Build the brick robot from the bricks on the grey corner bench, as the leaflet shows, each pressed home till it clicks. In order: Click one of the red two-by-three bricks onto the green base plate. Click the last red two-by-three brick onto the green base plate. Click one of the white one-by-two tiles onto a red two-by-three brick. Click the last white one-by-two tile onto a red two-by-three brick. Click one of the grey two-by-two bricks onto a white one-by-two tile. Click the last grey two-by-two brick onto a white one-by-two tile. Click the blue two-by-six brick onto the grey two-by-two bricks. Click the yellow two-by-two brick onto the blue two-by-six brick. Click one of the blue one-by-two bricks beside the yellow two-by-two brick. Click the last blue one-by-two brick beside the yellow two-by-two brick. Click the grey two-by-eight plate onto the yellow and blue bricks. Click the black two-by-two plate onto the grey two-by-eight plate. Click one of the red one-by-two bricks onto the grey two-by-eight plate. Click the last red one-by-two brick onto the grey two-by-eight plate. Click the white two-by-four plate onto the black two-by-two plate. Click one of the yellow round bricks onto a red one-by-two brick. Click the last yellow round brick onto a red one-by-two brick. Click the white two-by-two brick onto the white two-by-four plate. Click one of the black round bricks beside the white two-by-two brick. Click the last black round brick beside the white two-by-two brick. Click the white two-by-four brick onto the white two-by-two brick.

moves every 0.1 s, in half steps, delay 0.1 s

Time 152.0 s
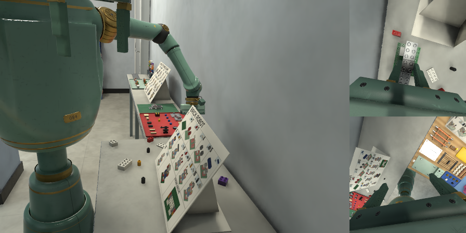C520 R468512359500600500445500417110e400464336 L528616524504597475402499481031e484508559

L500504500
L499510502
L499514502
L499516502
L499514502
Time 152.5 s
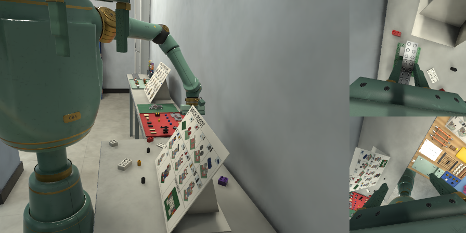C520 R468512359500600500445500417110e400464336 L528617524504597475402499481031e484509558

hold
hold
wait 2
L499506502
L499500502500500500517
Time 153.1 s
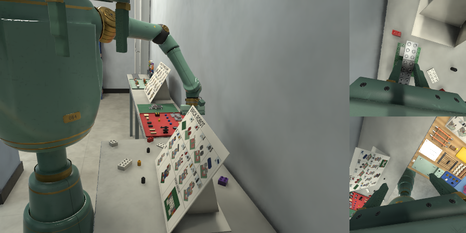C520 R468512359500600500445500417110e400464336 L528617524504597475402499481031e484509558

L499498502
hold
hold
L498496499
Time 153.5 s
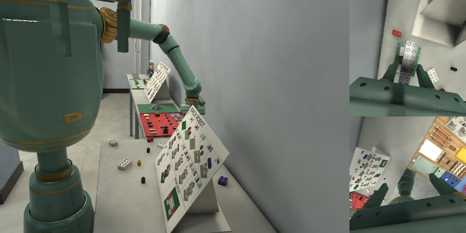C520 R468512359500600500445500417110e400464336 L528617524504597475402499481048e484509559

L499482498502500501500
L498468491504502501500
L498470464511502503500
L503482434522504504500
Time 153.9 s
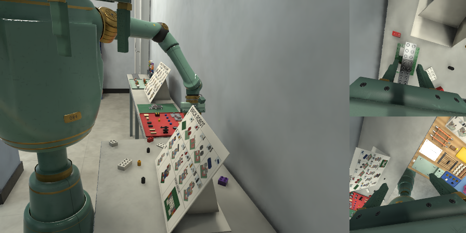C520 R468512359500600500445500417110e400464336 L528613523503597477402499482048e483507560

L524500420530504505500
L551514421534506504500e567552428
L572526442534506504500
L582532464532504503500
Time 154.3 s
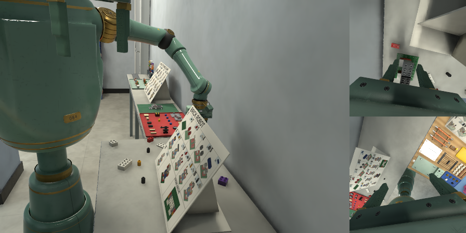C520 R468512359500600500445500417110e400464336 L535613507500600498401499485048e491514551

L560546487526502504500
L536554498516502503500
L513552504508502500500
L504542501
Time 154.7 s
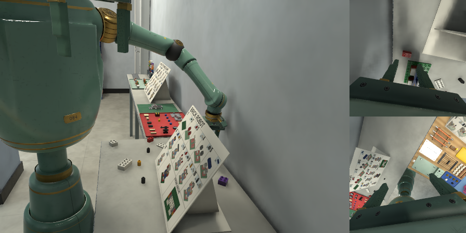C520 R468512359500600500445500417110e400464336 L546623504497599513401499487048e502524534

L499526502
hold
hold
hold
hold
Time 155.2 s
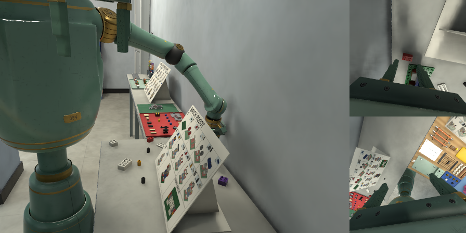C520 R468512359500600500445500417110e400464336 L546628504497599514401499487048e502528530

L501518502500498500500
L503534503
L502542501500498500500
L500540500
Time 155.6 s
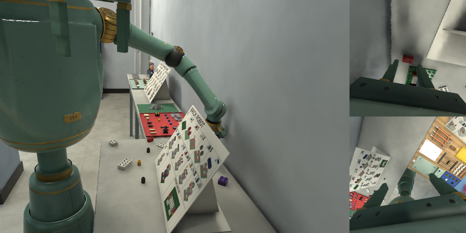C520 R468512359500600500445500417110e400464336 L547633504497599514401499486048e502532527

L498530499
L500518500
hold
L500502500
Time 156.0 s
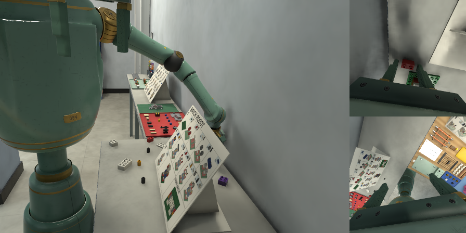C520 R468512359500600500445500417110e400464336 L547638504497599514401499486048e502535524

hold
L498500499500500500460
L498498499500500500460
L498498499500500500469
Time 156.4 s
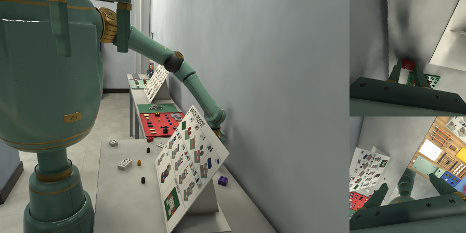C520 R468512359500600500445500417110e400464336 L547638504497599514401499486031e502535524

hold
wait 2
L498484499
L498466499
L498454499
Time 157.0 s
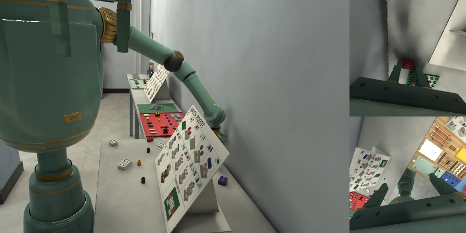C520 R468512359500600500445500417110e400464336 L546636504497599514401499486031e502533526

L499454498
L498470499
hold
hold
